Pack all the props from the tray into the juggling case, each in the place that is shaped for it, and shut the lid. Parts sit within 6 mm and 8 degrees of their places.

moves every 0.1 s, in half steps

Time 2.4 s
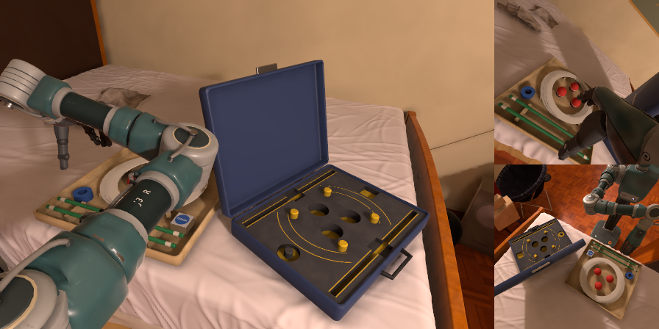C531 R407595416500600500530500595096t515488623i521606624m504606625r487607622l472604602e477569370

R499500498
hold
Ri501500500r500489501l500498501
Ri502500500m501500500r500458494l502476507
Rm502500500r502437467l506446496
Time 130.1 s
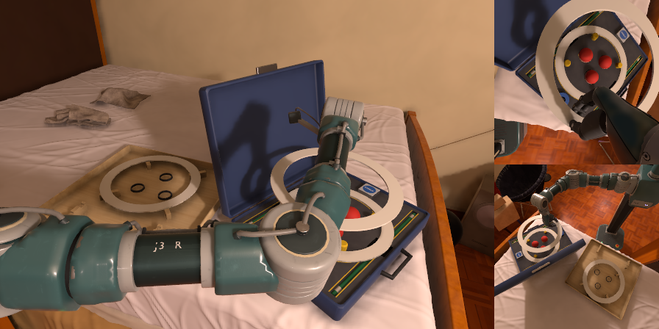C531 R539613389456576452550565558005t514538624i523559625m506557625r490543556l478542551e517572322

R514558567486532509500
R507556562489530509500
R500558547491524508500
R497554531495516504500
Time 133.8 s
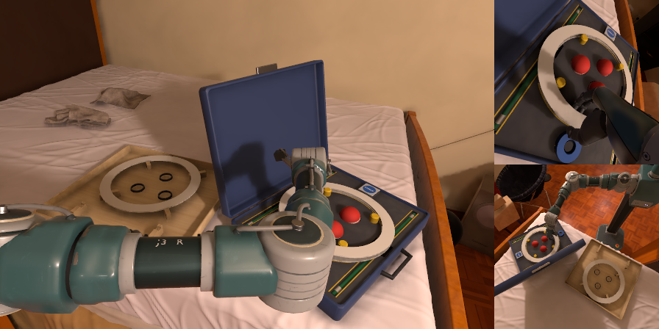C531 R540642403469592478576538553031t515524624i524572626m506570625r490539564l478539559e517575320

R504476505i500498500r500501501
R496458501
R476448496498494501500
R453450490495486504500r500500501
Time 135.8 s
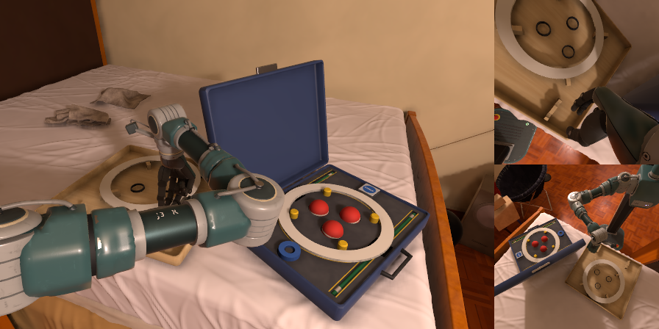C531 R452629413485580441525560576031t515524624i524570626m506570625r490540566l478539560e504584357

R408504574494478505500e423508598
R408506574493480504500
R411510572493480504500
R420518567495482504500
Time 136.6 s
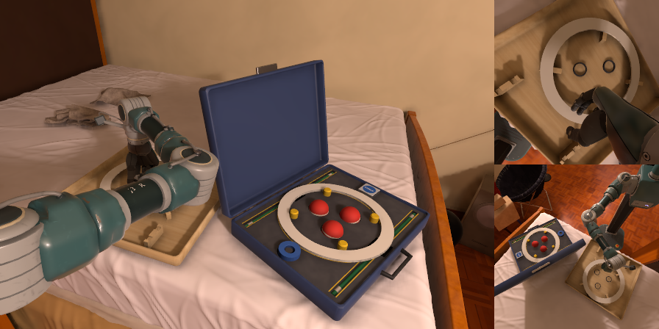C531 R426637437496574433505567574031t515524624i524570626m506570625r490540566l478539560e476588384

R500514500
hold
hold
hold
R499518498t500502500i500497500m500499500
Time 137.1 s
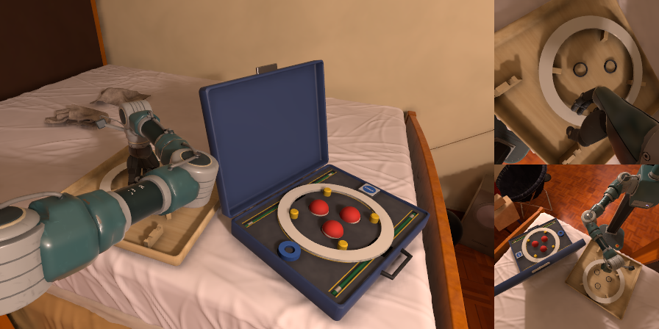C531 R426639437495574433505567574031t515524624i524570626m506570625r490540566l478539560e476589383

R500538500t500507499i499495499m500497499r500500499l501501499
R499552498t500502500i500498500m500499500r499500500l501500500
R497548497i500501500
R498538494
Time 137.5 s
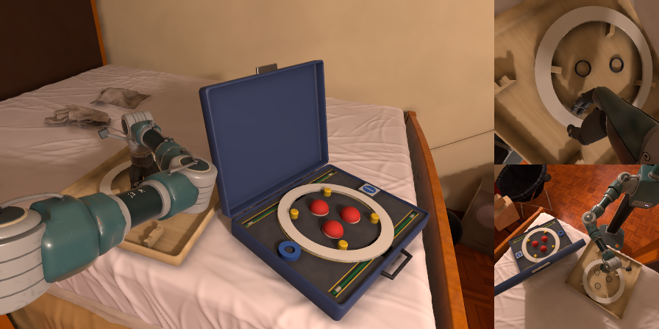C531 R426647437495574433506567574025t515527624i524567626m506568625r490540566l479539560e475593383

R499526490
R498512486t500499500
R497504481
R498500486
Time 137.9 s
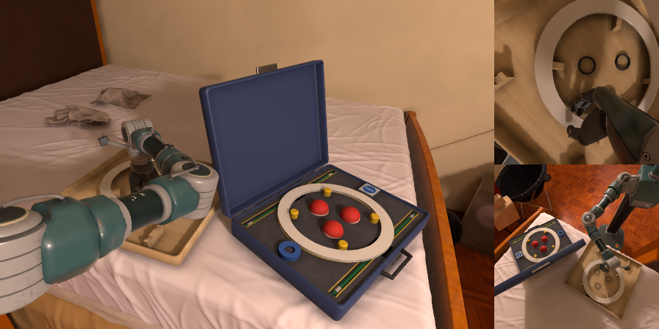C531 R426651435496574433505567574027t515526624i524568626m506568625r490540566l479539560e476595381

hold
R497498497500498500500
hold
Rt500503500i500497500m500498500
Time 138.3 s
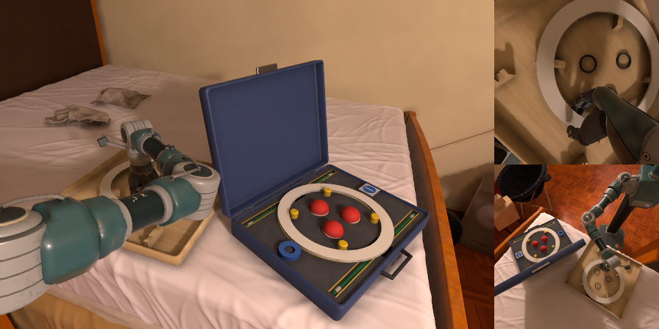C531 R426651434496574433505567574027t515526624i524568626m506568625r490540566l479539560e477595381

R499500498t500505500i500494500m500495500
hold
Rt500504500i500494500m500495500
R499498498t500504500i500494500m500495500
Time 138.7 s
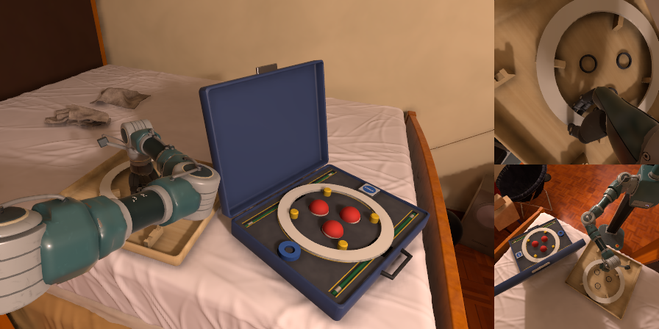C531 R426651434496574433505567574016t515531624i524562626m506563625r490540566l479539560e477595381

Rt500504500i500494500m500495500
Rt500504500i500499499m500495500
Rt500499500m500495500
Rm500495500
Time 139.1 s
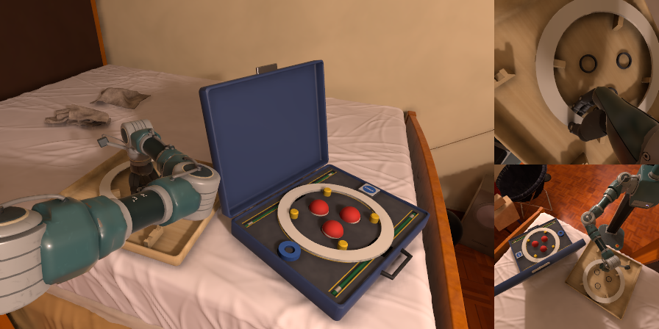C531 R426651434496574433505567574010t515533625i524560625m506557626r490540566l479539560e477595381

Rt500506498i499495499m500498498
Rt501513496i499493498m500497497r500500497l500500498
Rt501517495i499492498m500496497l501500497
Rm499494497r501500497
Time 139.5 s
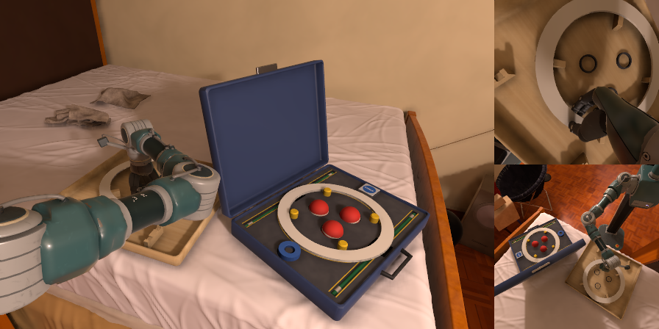C531 R426651434496574433505567574007t515535624i524558625m507556625r490540564l479539558e477595381

R499494498t501513496i498492498r500500497l501501497
R499478498t502512496i498491497r500500497
R499460498r500500497l500500498e507478502
R496448493501502502500r500500497l500500498
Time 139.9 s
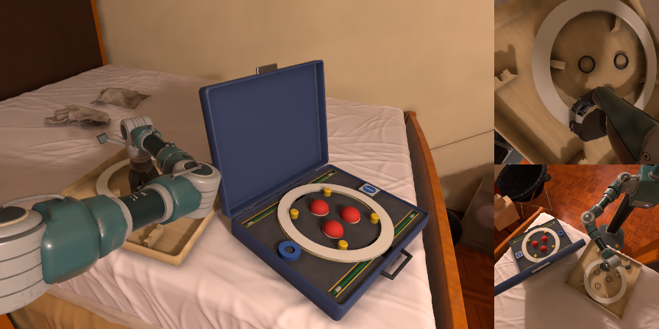C531 R426647434496574433505567574006t514536624i524558625m506557625r490540561l479540555e477593381

R493446482500504500500
R484440456500508500500r500501498l500501498
R475438430500510500500
R472432411498514501500
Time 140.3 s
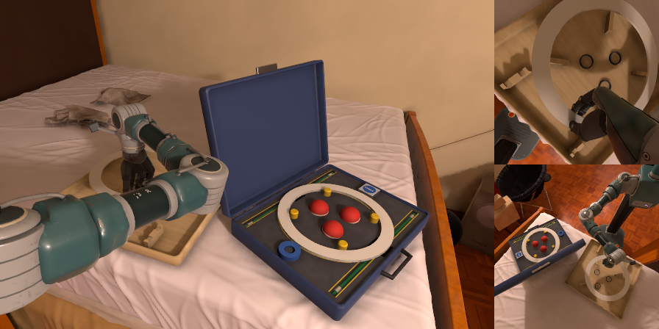C531 R423636426492574433508567574006t514536624i524557625m506557625r490540558l479540552e482590379

R475432404497518503500t503512496r500501499l500501499e541478474
R479432403496520501500e543460474
R482434400496522501500e542456473
R489434400496522501500r499501499l500501499e540464469
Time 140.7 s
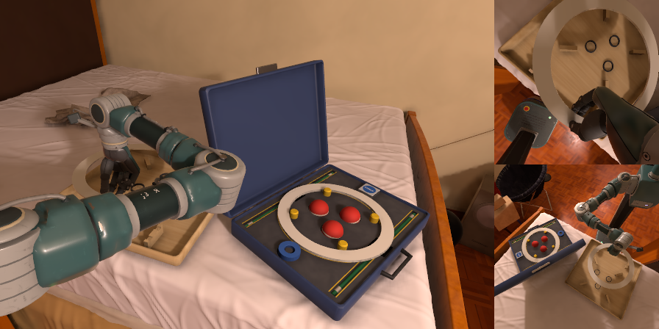C531 R418622407482573434517569571006t515536624i524557625m506557625r490541557l478541552e490583374

R495434397496524501500e545454463
R499434396493526501500e546454459
R504434395493528501500r500502499
R514436395493528501500
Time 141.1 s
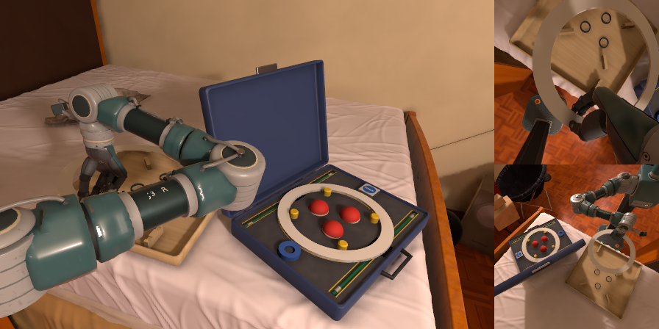C531 R418609386470570435529571564006t515536624i524557625m506557625r490542556l478542551e499575366

R524438394493530501500
R539440397493532501500
R553442404494534502500
R571448417494536502500
